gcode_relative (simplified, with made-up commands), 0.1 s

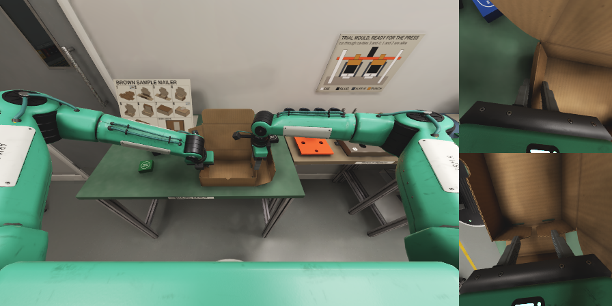R 563 -117 83, 2 0 -100, 100 4 2, 61. L 566 117 51, 36 -2 -93, -1 -100 2, 22. Base. Head 0 48. Camera 131 -1 618, 67 0 -74, 0 -100 0

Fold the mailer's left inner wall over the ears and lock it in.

T1 G91 G1 X-0.1 Y0.4 Z0.1 A0.0 B0.0 C0.0 S61.6
T2 G91 G1 X1.7 Y2.0 Z-2.9 A0.2 B-2.5 C0.1 S12.0
